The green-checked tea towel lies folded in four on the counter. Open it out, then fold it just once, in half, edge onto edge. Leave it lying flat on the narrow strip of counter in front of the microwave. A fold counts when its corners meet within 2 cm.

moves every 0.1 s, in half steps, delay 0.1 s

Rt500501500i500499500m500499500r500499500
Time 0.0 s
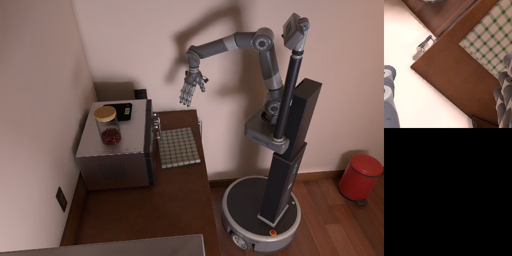C540 R498760630501600500438500422152t500408676i530590678m500590678r470590678e587657602

R498500495500498500500t500502501
R498500486500496500500t500506502i500497501m500497501r500497501
R494500468500494500500t500502500i500499500m500499500r500499500
R486500448500490500500t500510504i500495502m500495502r500495502
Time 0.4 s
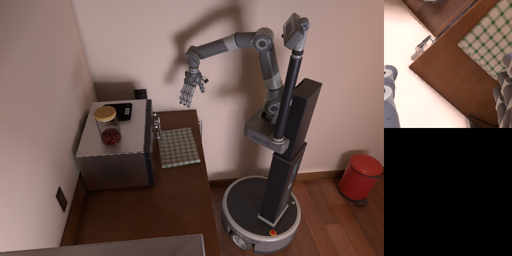C540 R498760627501600500439500421152t500411677i530588679m500588679r470588679e587657602

R479504431500484500500t500501498i500497499m500497499r500497499
R478510421500482500500t500502498i500496499m500496499r500496499
R478512417500480500500t500505498i500494499m500494499r500494499
R476514416500478500500t500505501i500498501m500498501r500498501
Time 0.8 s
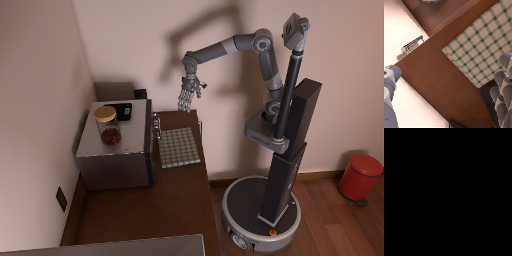C540 R494761612501600500449501414145t500415677i530583678m500583678r470583678e586657600

R476516416500478500500t500501500i500497500m500497500r500497500
R477520414500478500500t500507499i500494499m500494499r500494499
R478520417499478502500t500508499i500490499m500490499r500490499
R480520417499478502500t500509499i500490499m500490499r500490499
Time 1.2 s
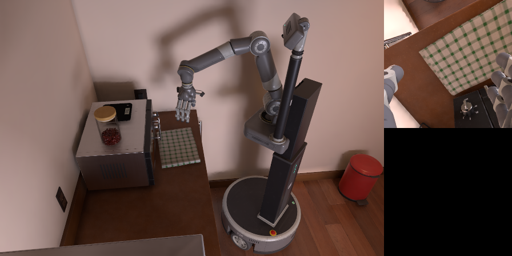C540 R488765593502600501465501406132t500421677i530577678m500577678r470577678e581659597

R480524420497478501500t500507499i500488500m500488500r500488500
R480530425498478499500t500506499i500494500m500494500r500494500
R483532428500478500500t500506499i500489500m500489500r500489500
R487534430499478502500t500506500i500494500m500494500r500494500
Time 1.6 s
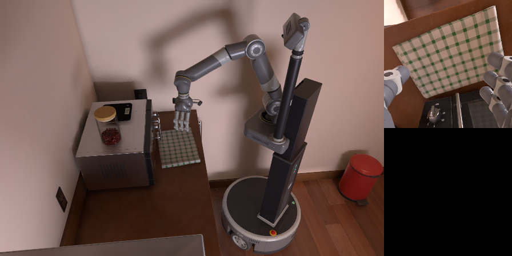C540 R484771575502600501481501402112t500430676i530566678m500566678r470566678e574662593

R487534433499478502500t500508500i500488500m500488500r500488500
R489532438499478502500t500509500i500494500m500494500r500494500
R489534438499478502500t500509500i500489500m500489500r500489500
R490536441499478502500t500509500i500495500m500495500r500495500
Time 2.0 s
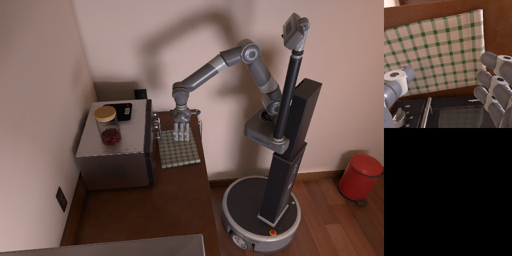C540 R482778561501600501498501400094t500438676i530555678m500555678r470555678e567666589

R490544445499478502500t500509500i500495500m500495500r500495500e468522475
R490554450498478499500t500509500i500495500m500495500r500495500
R492564455498480499500t500509500i500495500m500495500r500495500
R492570462499484502500t500505500i500494500m500494500r500494500
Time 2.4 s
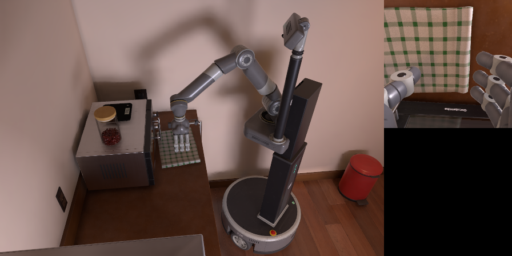C540 R480789549502600501515501401078t500447676i530548678m500548678r470548678e559671584

R493566469499490502500t500503500i500498500m500498500r500498500
R494558477t500507500i500496500m500496500r500496500
R496544482t500501500i500501500m500501500r500501500
R501530489i500501500m500501500r500501500
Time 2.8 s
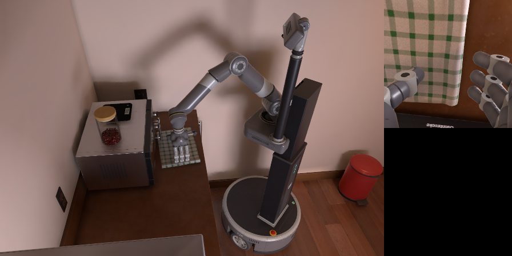C540 R478803543502600501521501402068t500453676i530544678m500544678r470544678e551678581

R503514495
Rt500499500
R501500498
hold
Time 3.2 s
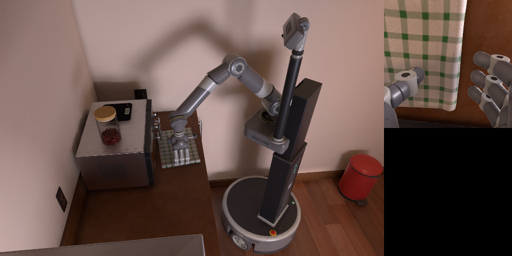C540 R478806541501600501521500402070t500452676i530545678m500545678r470545678e549680580

R500500500
R499504502
R499510502
R498512499
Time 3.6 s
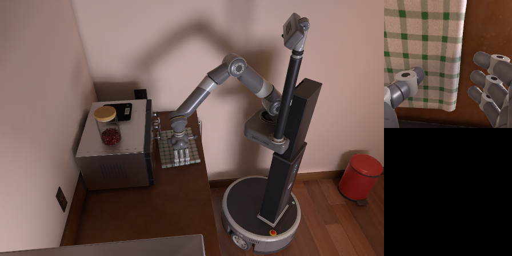C540 R478807541501600501521500402070t500452676i530545678m500545678r470545678e549680579

R499510497
R499510497
R500510500
R500510500
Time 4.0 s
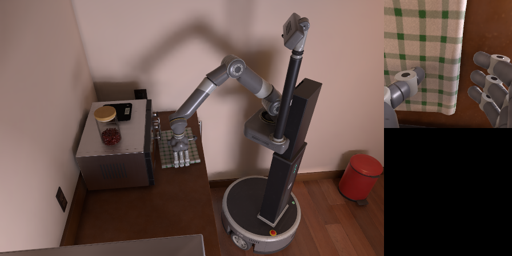C540 R478810541501600501521500402070t500452676i530545678m500545678r470545678e548682579

R500510500
R500508500
R502506501
R502506501
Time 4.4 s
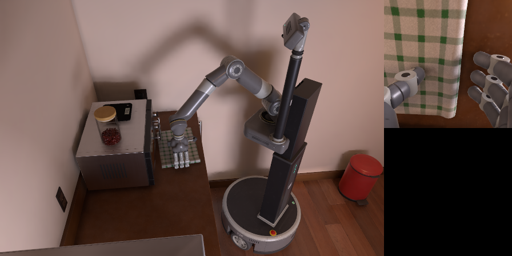C540 R478812541501600501521500402070t500452676i530545678m500545678r470545678e547683579

R500506500
R500504500
R502504501
R502504501
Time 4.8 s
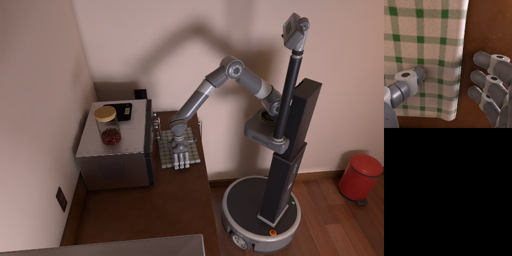C540 R478813541501600501521500402070t500452676i530545678m500545678r470545678e546683579

R502504501
R500504500
R500506500
R502500501
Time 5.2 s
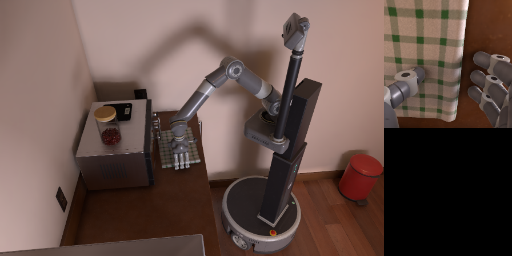C540 R478813541501600501521501402070t500452676i530545678m500545678r470545678e546683578

hold
R500500500
hold
hold
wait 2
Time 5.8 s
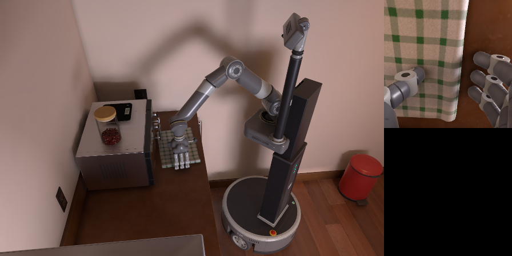C540 R478813541501600501521501402070t500452676i530545678m500545678r470545678e546683578

R500502500
hold
R502504501t500499500
R501504503t500502500i500499500m500499500r500499500
R500502504t500506500i500497500m500497500r500497500
R499502506t500501500i500499500m500499500r500499500
R499502506t500504500i500497500m500497500r500497500
R499504506i500497500m500497500r500497500
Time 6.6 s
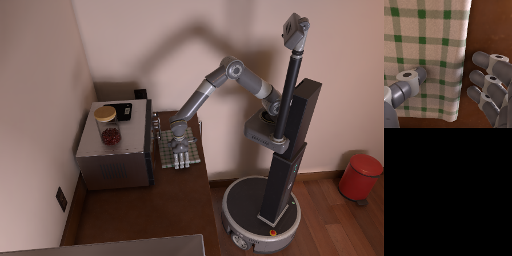C540 R478813542501600501521501402065t500455676i530544678m500544678r470544678e546683579

R499504506t500504500i500495500m500495500r500495500
R501502507t500505500i500495500m500495500r500495500
R499502506i500495500m500495500r500495500
R499504506t500504500i500495500m500495500r500495500
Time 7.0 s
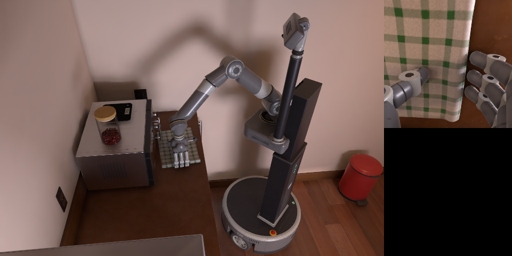C540 R478813543501600501521501402056t500460675i530539678m500539678r470539678e546683579

R501504507t500504500i500495500m500495500r500495500
R501502507t500504501i500495500m500495500r500495500
R499502506t500504501i500495500m500495500r500495500
R499504506t500504501i500495500m500495500r500495500
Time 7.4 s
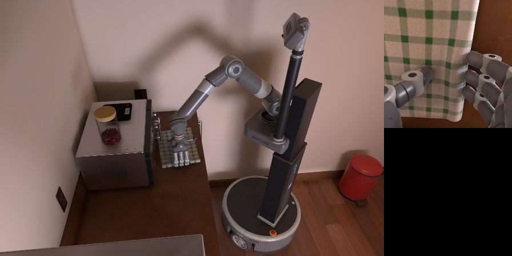C540 R478813544501600501521501402046t500464676i530534678m500534678r470534678e546683580

R501504507t500505500i500495500m500495500r500495500
R501504507t500505500i500495500m500495500r500495500
R499506506t500505500i500495500m500495500r500495500
R499504506t500505500i500495500m500495500r500495500
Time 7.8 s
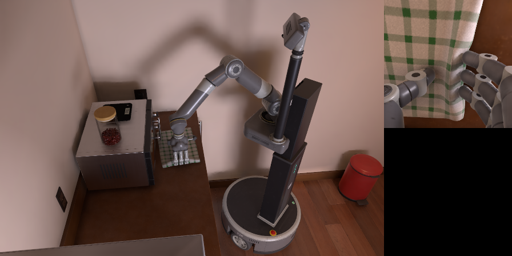C540 R477813545501600501521501402036t500469676i530528678m500528678r470528678e546683581

R501504507t500505500i500495500m500495500r500495500
R501506507t500505500i500495500m500494500r500495500
R501504507t500505500i500495500r500495500
R501504507t500505500i500494500m500494500r500494500
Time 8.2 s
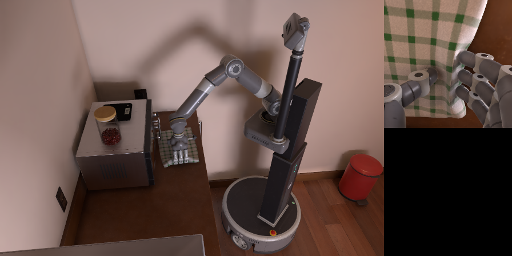C540 R477813547501600501521501402028t500473676i530524678m500524679r470523678e546683581

R499506506t500505500m500494499
R500506504t500505500i500494499m500493499r500494499
R501504503t500505500
Rt500505500i500494500m500494500r500494500
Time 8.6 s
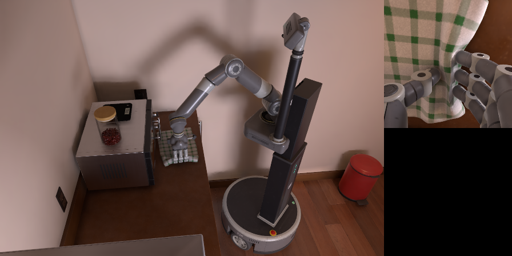C540 R477813547501600501521501402019t500477676i530518678m500519678r470518678e546683582

Rt500505500m500495500
Rt500501500i500495500m500495500r500495500
Ri500494500m500494500r500494500
Ri500494500m500494500r500494500
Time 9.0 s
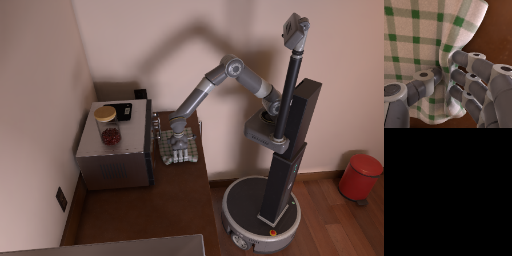C540 R477813548501600501521501402012t500479676i530514679m500514679r470513678e546683582

Ri500494500m500494500r500495500
Ri500493499m500493499r500494499
Ri500493499m500493499r500494499
Rt500502499i500498499m500498499r500499500
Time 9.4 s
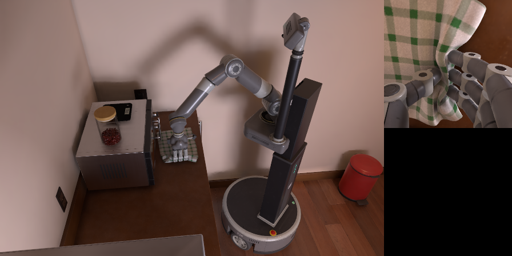C540 R477813547501600501521501402008t500478676i530508679m500509679r470508678e546683582

Rt500507498i500497499m500496498r500498499
Rt500512496i500496498m500495497r500496498
Rt500514495i500494497m500493497r500494497
Rr500495498
hold
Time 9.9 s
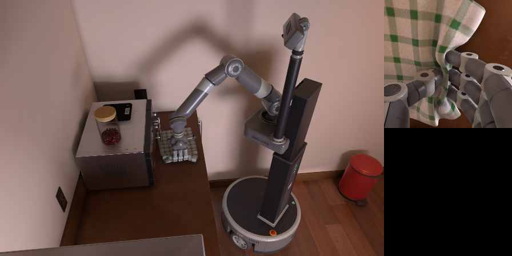C540 R477813547501600501521501402002t500482675i530504677m500507678r470504677e546683582

hold
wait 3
R502498501
R502496501
R502488501
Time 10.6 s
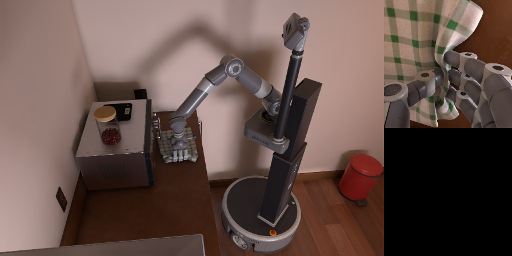C540 R477813547501600501521500402002t500482675i530502676m500508678r470503677e546682582

R500480500
R501470498m500492497
R503464495
R504456493i500499500
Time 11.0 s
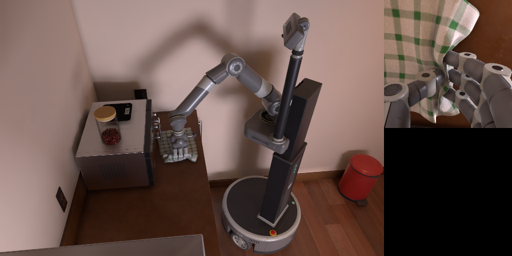C540 R477809547501600501521500402001t500483675i530501676m500508678r470501676e548681583

R504452493
R502450496
R501450498
R503450495
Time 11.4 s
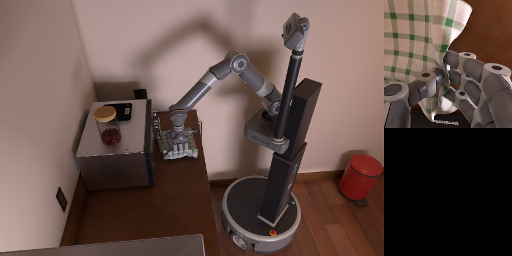C540 R478799546501600501521500402001t500483675i530501676m500508679r470501676e553677583

R506452492
R508452488
R506450488
R505450487
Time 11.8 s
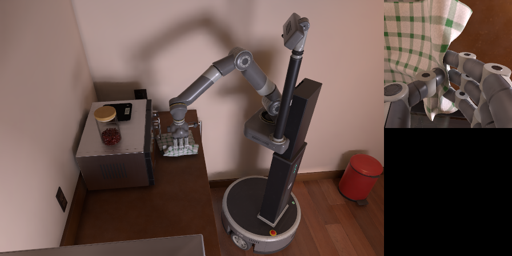C540 R479788544501600500521500402001t500483675i530501676m500508679r470501676e557673584

R503452486
R502452483
R504454484
R506452483
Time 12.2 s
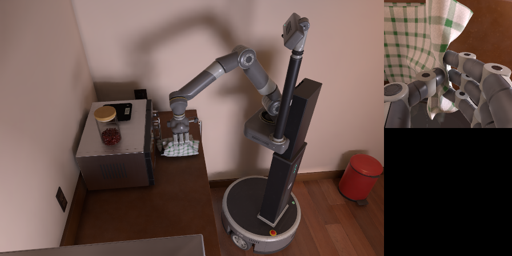C540 R479778542501600501521500402001t500483675i530501676m500508679r470501676e561670583

R509452482
R510452480
R510454480
R507456479
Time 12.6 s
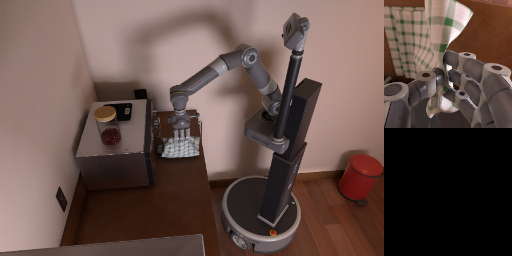C540 R481766537501600500521500402001t500483675i530501676m500508679r470501676e564668582

R504454479
R504452479
R506452480
R507452479
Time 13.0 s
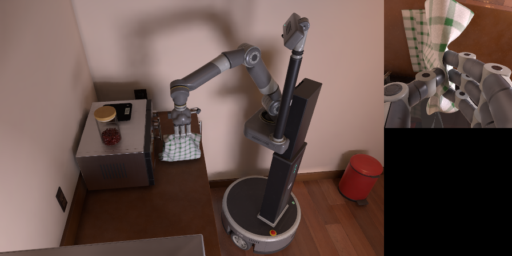C540 R483756532501600501521500402001t500483675i530501676m500508679r470501676e566667581

R507454479
R507454477
R506454476
R505454478
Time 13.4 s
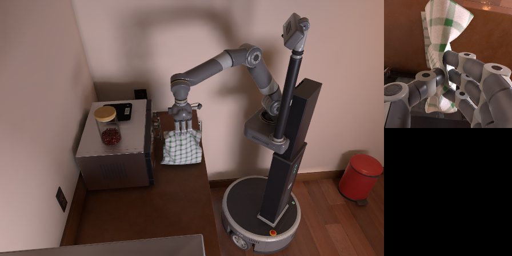C540 R484747528501600500521500402001t500483675i530501676m500508679r470501676e567667580

R506456480
R508458480
R509460478
R509464478
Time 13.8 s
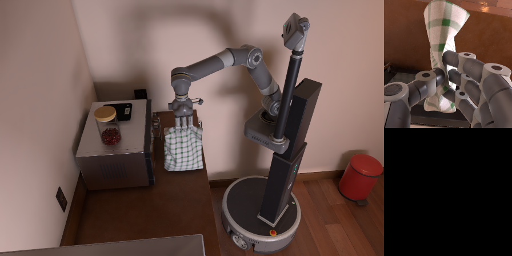C540 R485737523501600500521500402001t500484675i530501676m500508679r470501676e567667577

R507470481
R506474485
R505478487
R503486490
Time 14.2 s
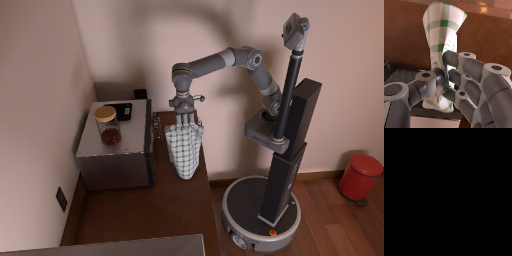C540 R487728518501600501521500402001t500484675i530501676m500508679r470501676e567668575

R501492494
R499496497
hold
hold
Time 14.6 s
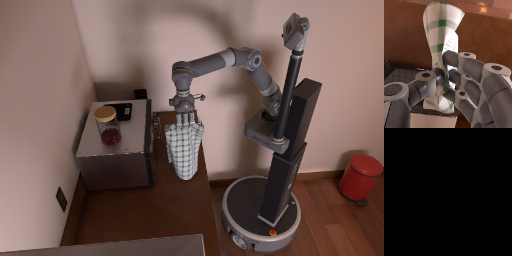C540 R487726517501600501521500402001t500484675i530501676m500508679r470501676e566669574

hold
hold
hold
hold
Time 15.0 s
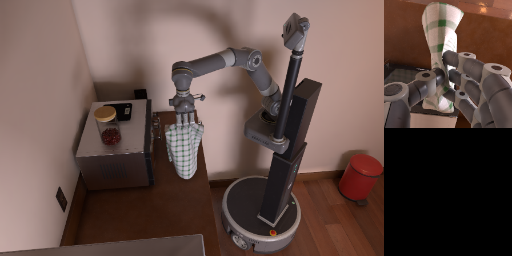C540 R487726517501600501521500402001t500484675i530501676m500508679r470501676e566669574

hold
hold
hold
hold
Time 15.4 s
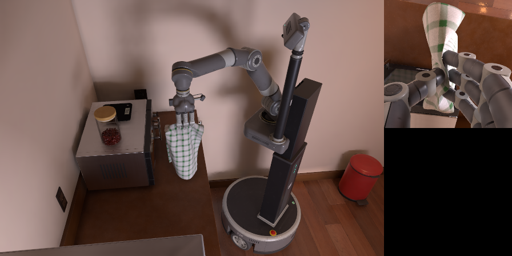C540 R487726517501600501521500402001t500484675i530501676m500508679r470501676e566669574

hold
hold
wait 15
R502498501502502501500
R501498503502504501500
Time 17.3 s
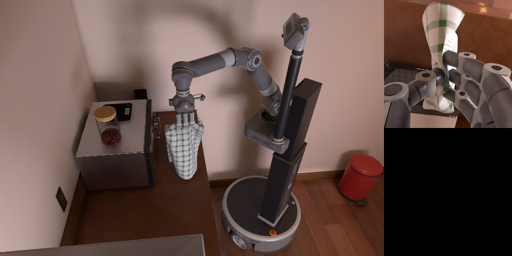C540 R487726517501600501521500402001t500484675i530501676m500508679r470501676e566669574

R501498503500510500500
R501498503500516500500
R502498505500520500500
R503500504500524500500
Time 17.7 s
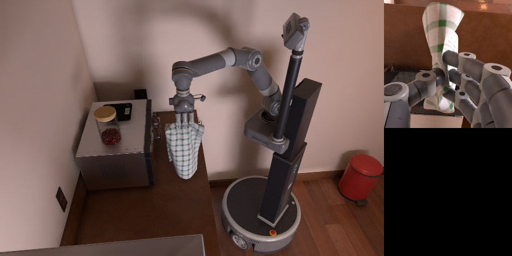C540 R487726517501600501514501401001t500484675i530500676m500508679r470501676e567669574

R500500504500528500500
R500498504500532500500
R502498505500534500500
R502498505500536500500
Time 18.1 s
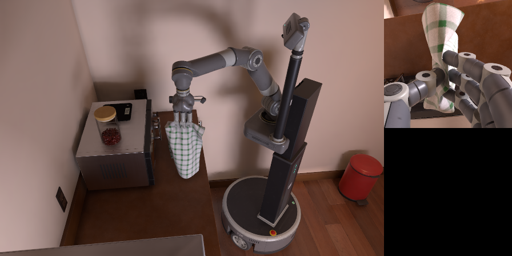C540 R487726518501600501489501401001t500484675i530500676m500508679r470501676e567668574

R502498505500536500500
R501498507500536500500e510496494
R501500507500538500500
R502500505500538500500
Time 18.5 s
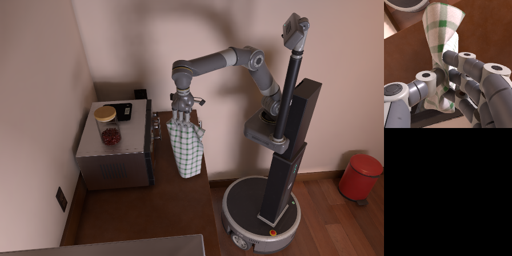C540 R486726519502600500462501408001t500484675i530500676m500508679r470501676e569667573

R499500506500536500500
R499498506500536500500i500499500
R500498504500538500500
R502498505500538500500
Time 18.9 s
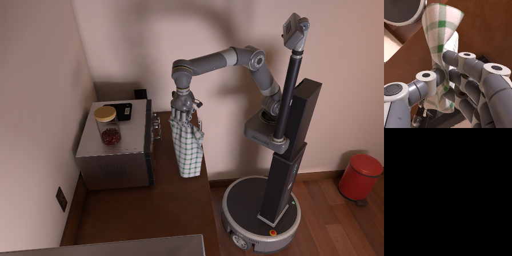C540 R486726520502600500440501420001t500484675i530500676m500508679r470501676e570667573

R501498507500538500500
R502496505500536500500t500509497r500499500
R500496504500536500500
R499498506502538501500
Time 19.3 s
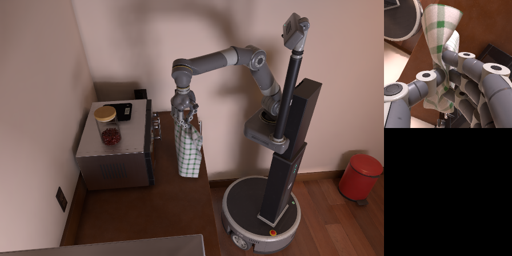C540 R485726521502600499417501444001t500484675i530500676m500509679r470501676e570667572

R501500507500538500500m500490496r500498499
R502498505500536500500i500499499
R502498505500536500500
R500498504500538500500
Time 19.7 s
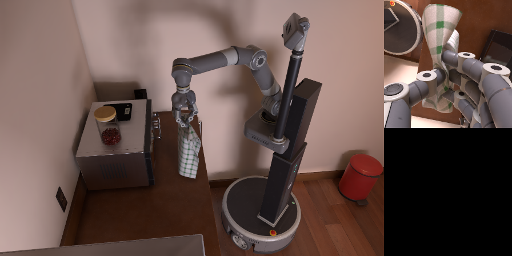C540 R485725523501600499405501470001t500485675i530500676m500509679r470500676e571666572

R499498506500538500500i500499500
R501498507500538500500
R502498505500536500500
R502498505500536500500
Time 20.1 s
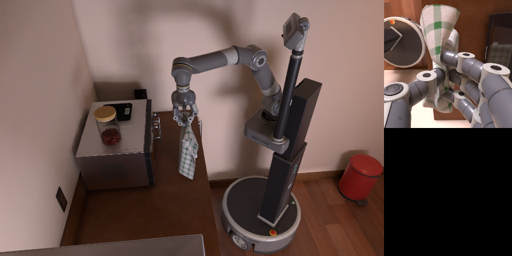C540 R484725525501600499400501499001t500485675i530499676m500509679r470500676e572666572

R500500504500538500500
R499500506500538500500
R499500506500536500500
R502498505500536500500
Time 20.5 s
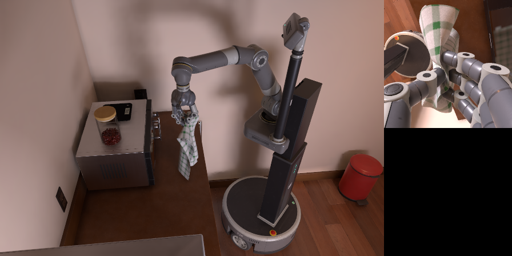C540 R484725526501600499404501528001t500485675i530499676m500509679r470500676e573666572

R502498505500538500500
R502498505500538500500
R502498505500536500500
R502498505500536500500
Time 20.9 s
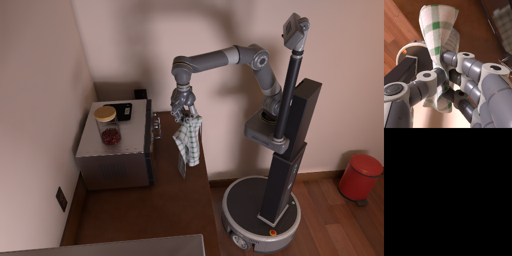C540 R484725528501600498416501554001t500485675i530499676m500509679r470500676e574665572

R501498507500538500500
R499500506500538500500
R499500506500538500500
R499500506500538500500
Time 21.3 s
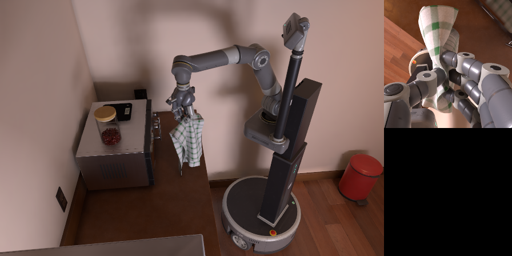C540 R484725530500600498435501576001t500485675i530499676m500509679r470500676e574665571

R501498507500536500500
R501498507502536501500
R502498505500534500500
R503498504500532500500
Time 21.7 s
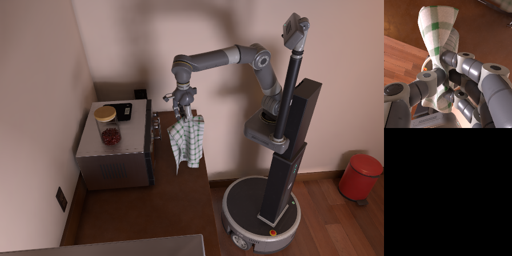C540 R484725532499600499460501591001t500485675i530499676m500509679r470500676e575665571

R500498504500530500500
R500498504500526500500
R500500504500522500500
R501500503500516500500
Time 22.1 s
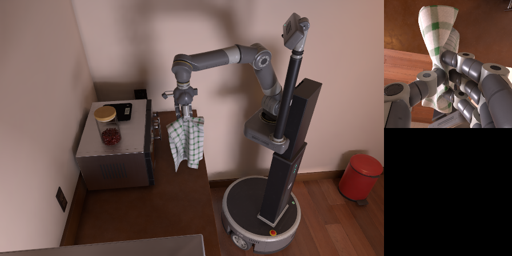C540 R485725532499600499478501598001t500485675i530499676m500509679r470500676e576664571

R501498503500510500500
R499498502500508500500
hold
hold
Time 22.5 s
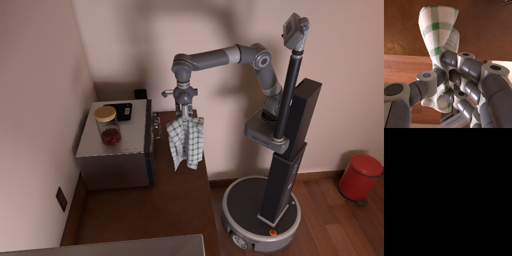C540 R485725533499600499488501599001t500485675i530499676m500509679r470500676e576664571

hold
hold
hold
hold
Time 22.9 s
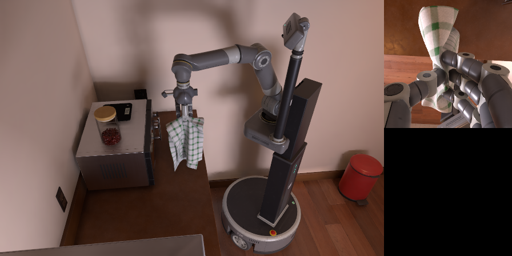C540 R485725533499600499488501599001t500485675i530499676m500509679r470500676e576664571

hold
hold
hold
R502500496
R502500492
